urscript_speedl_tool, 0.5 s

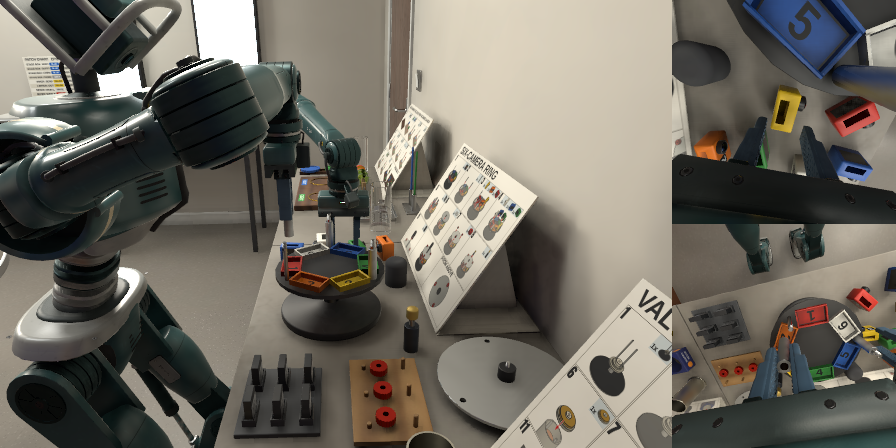R -91 264 724, 0 100 -1, -2 1 100, 15. L 9 427 944, 0 100 0, -100 0 4, 42. Base. Camera 505, -1 37 93, 100 2 0

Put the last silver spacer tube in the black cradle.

speedl(in_tool([0.013, 0.017, 0.013, 0.00, 0.00, 0.00]), a=5) # right
rq_move(237) # right
speedl(in_tool([0.000, 0.000, 0.000, 0.00, 0.00, 0.00]), a=5) # left
rq_move(159) # left
set_base([0.000, 0.000, 0.000])
